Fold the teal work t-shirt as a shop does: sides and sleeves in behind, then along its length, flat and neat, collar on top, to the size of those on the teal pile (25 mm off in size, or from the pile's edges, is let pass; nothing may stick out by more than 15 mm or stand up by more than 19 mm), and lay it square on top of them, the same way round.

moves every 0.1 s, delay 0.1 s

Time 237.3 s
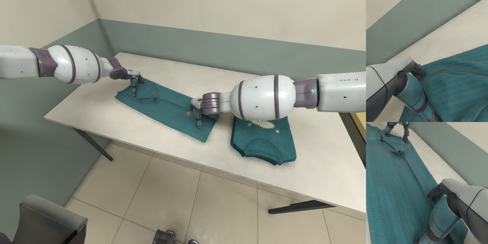C553 R514657374499600502483498599118t522492652i530629654m506630655e611548300 L421658441501600502478502402119t521513651i530372654m506371654e366547329 E517553

R497501492500506500500 L511500511500505500500t500501499i500499500
R497502492500506500500 L512500511500505500500t500503499m500499501
R497502492500506500500 L512501510500506500500t499505498
R498501492500506499500 L511501509501506500500t500501500
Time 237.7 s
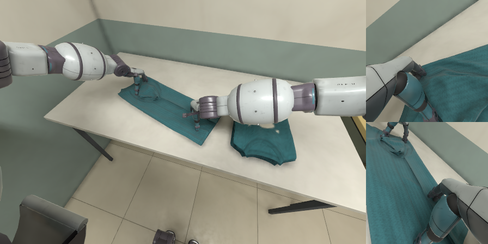C553 R513657371499600502493497600117t522492652i530629654m506629655e611551300 L426658445500600501470502405119t521516650i530370654m505370654e371547332 E517553

R498501492500505499500e496501503 L511501508501505500500t500498501
R497502493500505500500 L511501507500505500500t500496502m501500500e511501508
R497501494500505500500 L510500507500505500500
R498501494500504500500m500499500 L511500507500504500500t500497501
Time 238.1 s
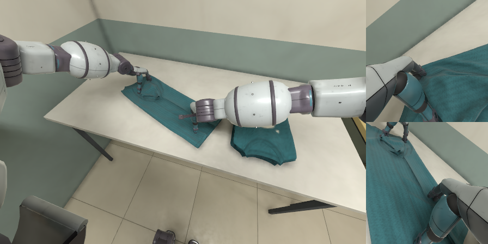C553 R512657368500600502500498600117t522492652i530629654m506629655e609552301 L431658449501600502463502407119t521514652i530371654m506370655e375548335 E517553

R498502495500504500500 L509502506500503500500
R498501495500504500500 L509501505500503499500
R498502495500503500500 L507501504500503500500t501498501
R498502496500502500500 L506501504500503500500m500501500
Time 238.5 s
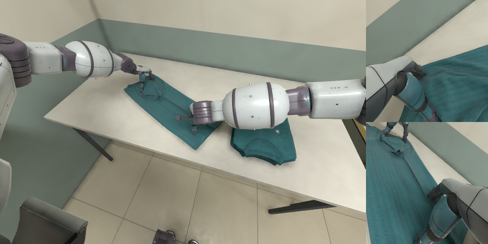C553 R511657365500600502505498600117t522492652i530629654m506629655e609553301 L435658451501600502458502409119t521513652i530371654m506370655e378550337 E517553

R499501498499502500500 L505501503t501499500
Rm500500499 L502501501500501500500t500501499m499501500
Rm500500499 Lt500502499
R500502500m500500501 Lt500503499
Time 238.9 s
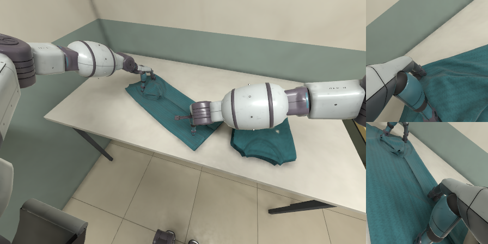C553 R511657365500600502507498600117t522492652i530629654m506630654e608553301 L436658451501600502456502410119t521514651i530371654m505371654e379551337 E517553

Rt500501500m500500501 Lt500505498
Rt500501500 Lt500503498
Rt499500500 Lm501500500
Rt500499500 L499501501t500497502
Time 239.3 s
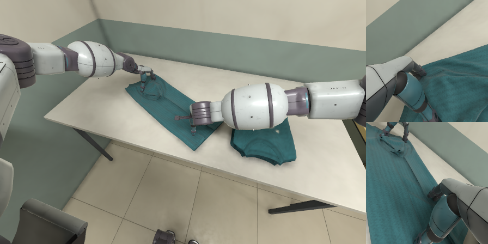C553 R511657365500600502507498600117t522492652i530629654m506630655e608553301 L436658451501600502456502410119t521518649i530371654m505371654e379551337 E517553

Rt501500500m500499500 Lt500496503
Rt501500500 Lt500496502m500499500
Lt500497501
hold
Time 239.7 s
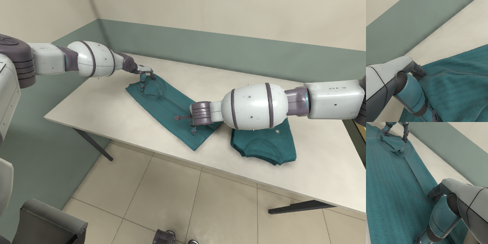C553 R511657365500600502507498600117t522492652i530629654m506630654e608553301 L436658451501600502456502410119t521514652i530371654m506370654e379551337 E517553

hold
hold
Lt501498501
Rt500501500
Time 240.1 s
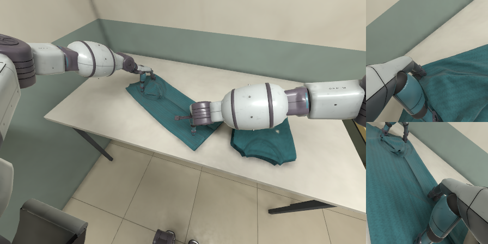C553 R511657365500600502507498600118t522492652i530629654m506630654e608553301 L436658451501600502456502410119t521514652i530371654m506370654e379551337 E517553

hold
Lm499500500
hold
hold
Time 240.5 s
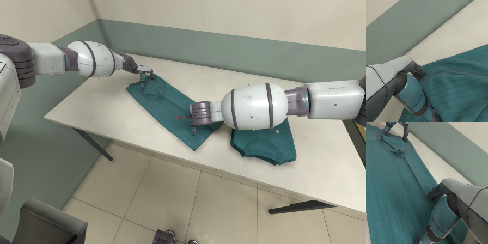C553 R511657365500600502507498600117t522492652i530629654m506630654e608553301 L436658451501600502456502410119t522513652i530371654m505370654e379551337 E517553

hold
hold
hold
hold
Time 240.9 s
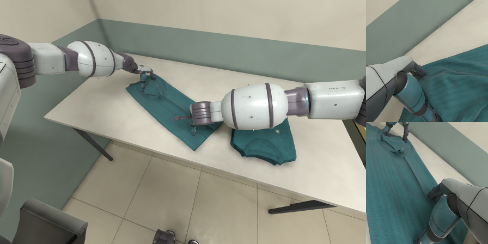C553 R511657365500600502507498600118t522492652i530629654m506630654e608553301 L436658451501600502456502410119t522513652i530371654m505370654e379551337 E517553

Rm499499501
Lm501500500
hold
Lt500499500
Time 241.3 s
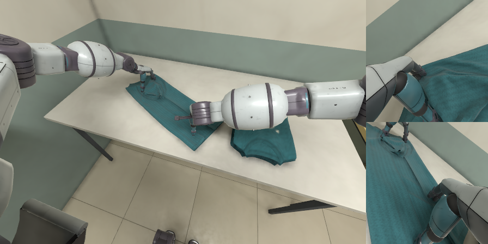C553 R511657365500600502507498600117t522492652i530629654m505630655e608553301 L436658451501600502456502410119t522513652i530371654m506370654e379551337 E517553

Lm500501500
Rm500499500
hold
Rt501500500
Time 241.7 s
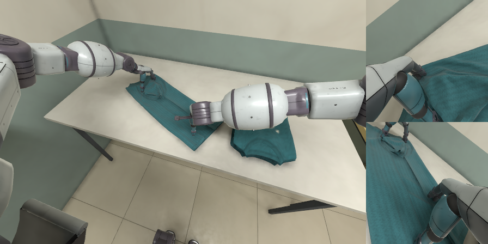C553 R511657365500600502507498600117t522492652i530629654m506630655e608553301 L436658451501600502456502410119t521513652i530371654m506371654e379551337 E517553

hold
hold
hold
Rm500500499
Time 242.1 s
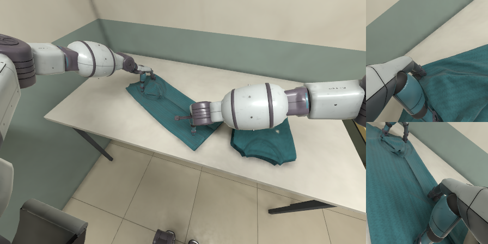C553 R511657365500600502507498600118t522492652i530629654m506630655e608553301 L436658451501600502456502410119t521513652i530371654m506371654e379551337 E517553

hold
Lt500498500
hold
Rm500499501 Lt500497500
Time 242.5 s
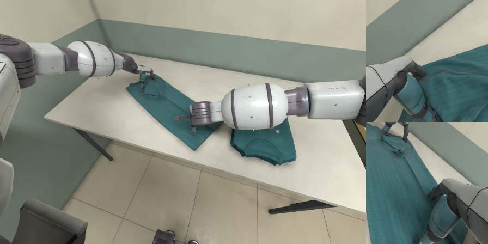C553 R511657365500600502507498600118t522492652i530629654m506630654e608553301 L436658451501600502456502410119t522513652i530371654m506371654e379551337 E517553

hold
Lt501496501
hold
hold
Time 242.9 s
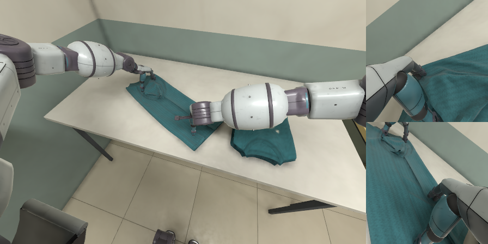C553 R511657365500600502507498600118t522491652i530629654m506630654e608553301 L436658451501600502456502410119t522510652i530371654m506371654e379551337 E517553

Lm499500500
hold
Lt500498500
hold
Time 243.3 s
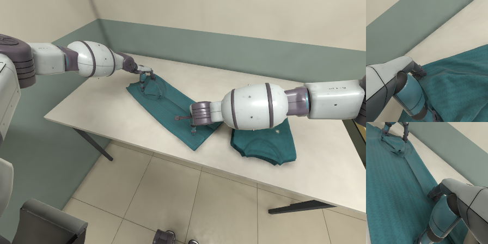C553 R511657365500600502507498600118t522491652i530629654m506630654e608553301 L436658451501600502456502410118t522509652i530371654m505371654e379551337 E517553

hold
hold
Lm501500500
hold
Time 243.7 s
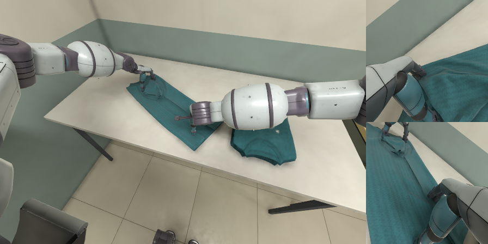C553 R511657365500600502507498600118t522491652i530629654m506630654e608553301 L436658451501600502456502410118t522509652i530371654m505371654e379551337 E517553

Lm501500501
hold
hold
hold
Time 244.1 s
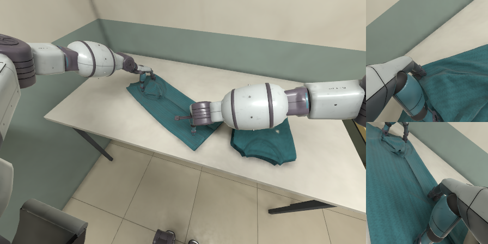C553 R511657365500600502507498600118t522491652i530629654m506630654e608553301 L436658451501600502456502410118t522509652i530371654m506370655e379551337 E517553

hold
hold
Lm500500499
Rt500501500
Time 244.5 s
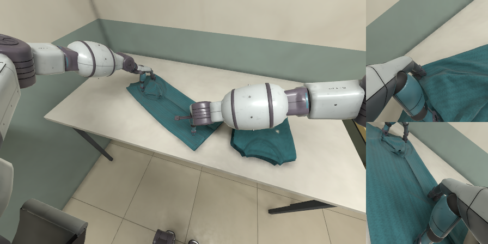C553 R511657365500600502507498600118t522491652i530629654m506630654e608553301 L436658451501600502456502410118t522509652i530371654m506370655e379551337 E517553

hold
hold
Lm499500500
hold
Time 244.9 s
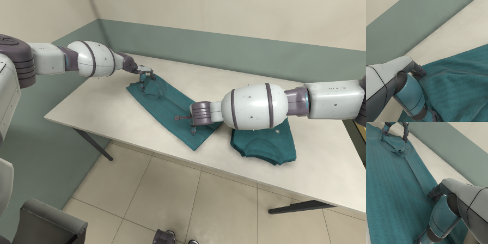C553 R511657365500600502507498600118t522492651i530629654m506630654e608553301 L436658451501600502456502410118t522509652i530371654m506370654e379551337 E517553

hold
hold
hold
hold
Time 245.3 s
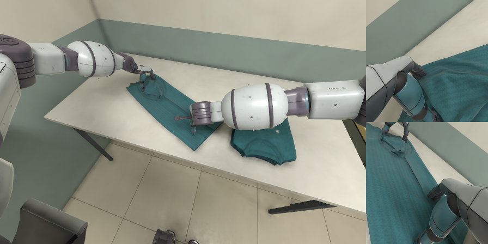C553 R511657365500600502507498600118t522492651i530629654m506630654e608553301 L436658451501600502456502410118t522509652i530371654m505370654e379551337 E517553

hold
R500501499500501500500 L502501501
R499501498500502500500 L504501502500501500500m501500500
R499501498500502500500 L506501503500502500500m501500501
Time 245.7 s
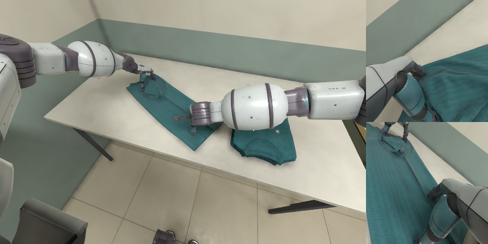C553 R511657364500600502508498600117t522492652i530629654m506630654e608554301 L437658452501600502456502410118t522509652i530371654m505370654e379552338 E517553

R499501497500502500500m500498501 L506501503500503500500
R499501496500503500500t501500500 L507501503500503500500
R498501496500503500500 L507501503500502500500
R498501496500503500500 L508501504500503500500m500501500
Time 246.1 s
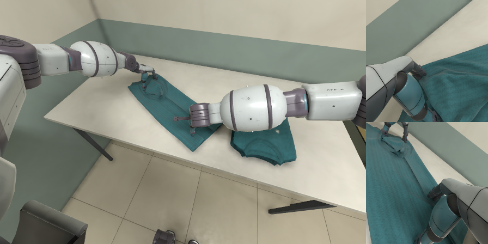C553 R510657363500600503512497599117t522492652i530629654m506630655e608555301 L440658453501600502452502412118t522508652i530371654m506370655e381553339 E517553

R498501496499503500500 L508501504500503500500
R498501496499503500500m499499500 L509501504500503500500
R499501495500504500500 L510501504500504499500
R499501495500504500500 L511502503500504499500
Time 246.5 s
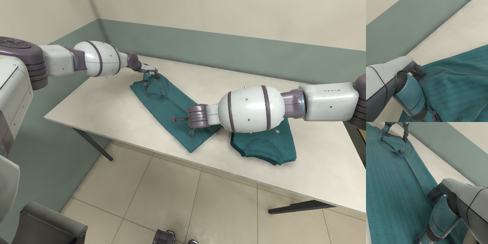C553 R510657361500600502517498599117t522492652i530629654m505630655e607556302 L444658455501600502448502415117t522508652i530371654m506371655e384556340 E517553

R498501495500504499500m500498499 L511501503500504500500m500500499
R498501495500504500500 L511501504500504500500
R498501494499504500500 L512502504500504500500e510503505
R498501494499505500500 L513501504500504500500m500499500
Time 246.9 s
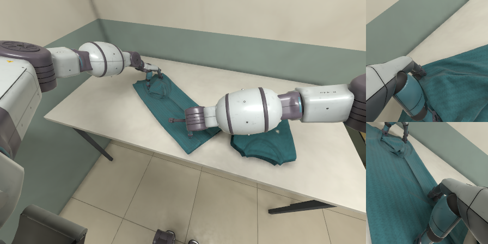C553 R509657358500600502523498597116t522492652i530629654m506629654e606557302 L448658456501600501443502418117t522509652i530371654m506371654e388558341 E517553

R498500494500505500500 L514501504500504500500
R498501494500505500500m500500501 L514501503500505500500
R497501494500505500500 L515501503501505500500
R498501494500505499500 L515501503501505500500
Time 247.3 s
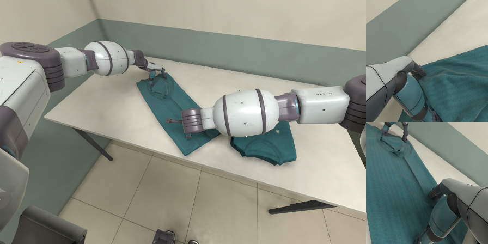C553 R508657355500600502530498595117t522492652i530629654m506630654e604559303 L455658457501600501437502422118t522508652i530371654m506370654e392560343 E517553

R498501494500505499500 L516501503500505500500
R498501494500505500500 L517501503500505500500
R498501493500505500500 L518501502500505500500
R498501493500505500500 L518501502500505500500m500500501
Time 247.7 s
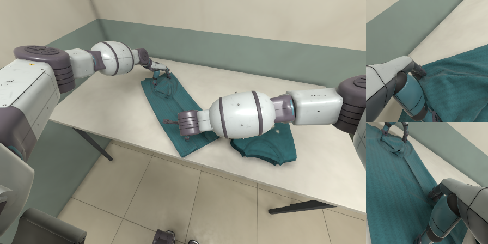C553 R507657353501600502537498593117t522492652i530629654m506630655e602561304 L462658458501600501431502427118t522508652i530371654m506370654e398563345 E517553

R498501493499505500500t500499500 L518501501500505500500
R498501493499506500500 L517501501500505499500e514503504
R497501493500506500500 L519501501500506499500
R498501493500506499500m500499500 L520501501500506500500
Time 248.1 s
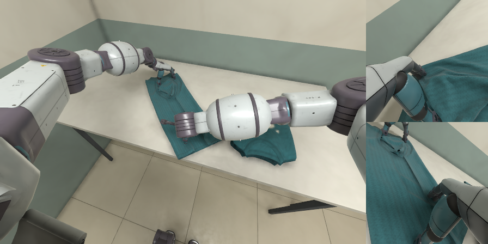C553 R506657350500600502545498589118t522491652i530629654m506630655e601563304 L470658459502600501425502433118t522508652i530371654m506370655e404565347 E517553

R498501493500505499500 L520502500500506500500t501499500
R498501493500505500500 L520501500500505500500
R499501493500506500500 L521502499500505500500
R499501493500506500500 L521501499500506500500t501499501
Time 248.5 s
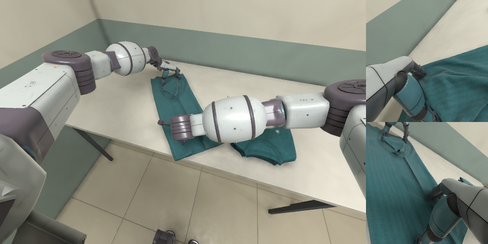C553 R505657347501600502552498585117t522492652i530629654m506630654e598565305 L479658458502600501420502440117t522508652i530371654m506370655e411568348 E517553

R499501494500506500500 L521501498500506500500m500500499
R498501494499506500500 L521501498500505500500
R498501494499506500500 L521501498500505500500
R499501494500506499500e493499504 L522501497500506500500t501499500e516501504
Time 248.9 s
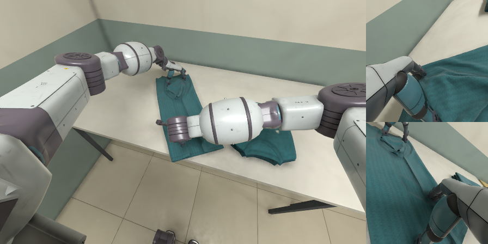C553 R505657344501600502560498580118t522492652i530629654m506630654e597568305 L488658457502600501415502447118t522509652i530371654m506370654e418570349 E517553

R499501494500506499500e491494506 L522501497500506500500e516500503
R499501494500506500500e492493506 L522501497500506500500
R499501494500505500500e493494505 L522501496500505500500t500499500
R500501494500505500500e494499503 L522501496500505500500m500501501
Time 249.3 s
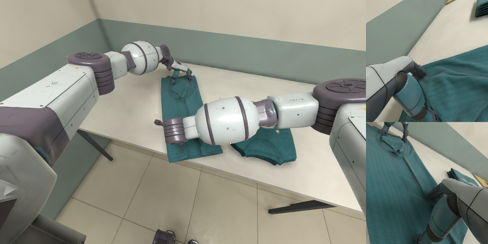C553 R504657341501600502566498575118t522492652i530629654m506630654e593565308 L498658455501600501411501455118t522509652i530371654m506370654e425570350 E517553

R500501494499506500500 L522501496500506499500
R500501494499506500500 L523501495500506499500
R500501495500505499500 L522501495500505500500
R501501495500505499500 L522502494500505500500
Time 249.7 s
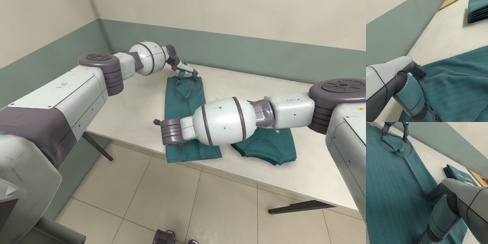C553 R504657338502600502572498569118t522492652i530629654m506630654e592567308 L507658453502600500407502463117t522509652i530371654m506371655e433571351 E517553

R501501495500505500500 L521501494500505500500m500499500
R500501495500506500500 L522501494500505500500
R500501495500505500500 L521501494500505500500
R501501496500505500500 L521502494500505500500
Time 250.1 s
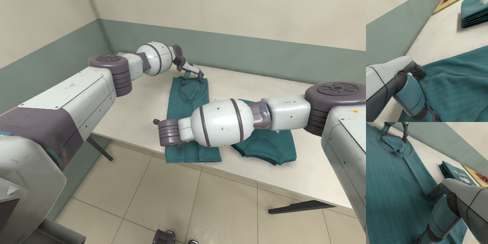C553 R505657336502600502578498563118t522492652i530629654m506630654e591569308 L517658450502600500405502470118t522509652i530371654m506371655e440573351 E517553

R501501496500505500500 L520501494500505500500e516499500
R501501496499505500500e497500501 L520501493500504500500e516498500
R501501496499504500500m499500500e496495503 L519501494500504500500m500500499e515500499
R501501497500504500500e495493504 L519501494500505500500e516502499
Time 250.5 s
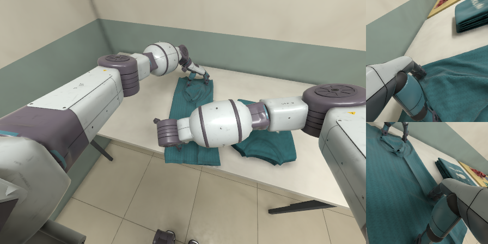C553 R505657334501600501582498557118t522492652i530629654m506630654e590569308 L525658447502600500403502477118t522509652i530371654m506371655e447572351 E517553

R502501497500505500500e495494504 L518503494500504500500e515502499
R502500497500504500500m500499501 L518501494500504500500e515501498
R502501497500504500500 L518501493500504500500m501500501e515501498
R502501497499504500500 L517501494500504499500
